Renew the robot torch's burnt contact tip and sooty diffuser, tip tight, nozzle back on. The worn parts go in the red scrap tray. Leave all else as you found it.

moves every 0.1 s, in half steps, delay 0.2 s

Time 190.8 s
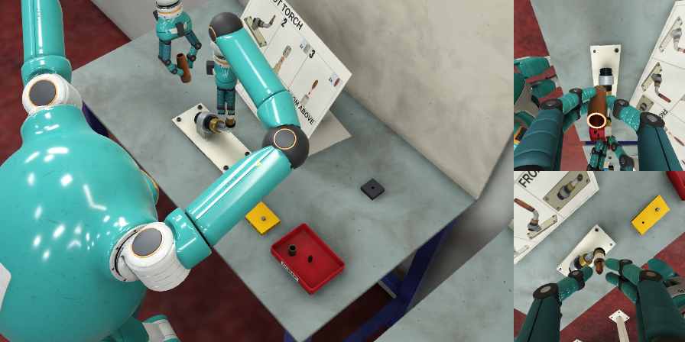C554 R490803517500600499495499400015t500483645i512515646m488515646e520761451 L461801545514597479583500556013t500516645i512488646m488484646e379753571

Rt500504499i500496499m500497499
Rt500499501i500500501m500501501
Rt500501500m500499500
Rt500500501i500499501m500499501
Rt500503501i500496501m500496501
hold
Rt500504500i500495500m500495500
Rt500505500i500494500m500494500
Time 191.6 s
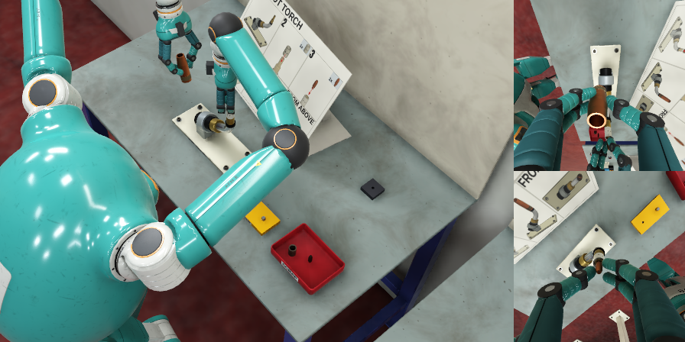C554 R489803517500600499495499400006t500488645i512511647m488511647e520761451 L461801545514597479583500556013t500516645i512488646m488484646e379753571

Rt500502499i500497499m500498499
Rt500507497i500494497m500496498
Rt500511494i500490495m500493496
Rt500512494i500489495m500493496
Rt500512494i500488495m500494497
Rt500511495
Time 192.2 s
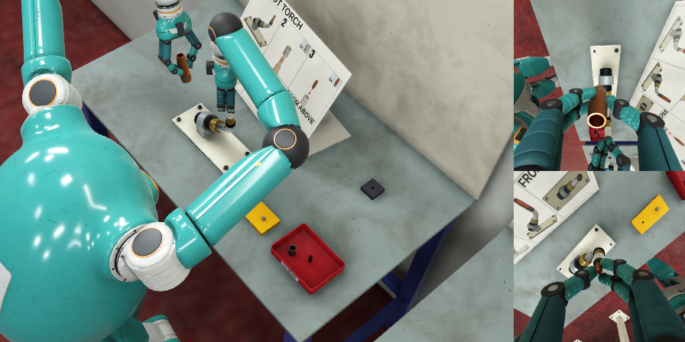C554 R490803517500600499495499400000t500490645i512509647m488503644e520761451 L461801546514597479583500556013t500516645i512488646m488484646e379753571

hold
R500498500500502500500
R500498500501516499500
R500500500501534499500
R501498501501554501500
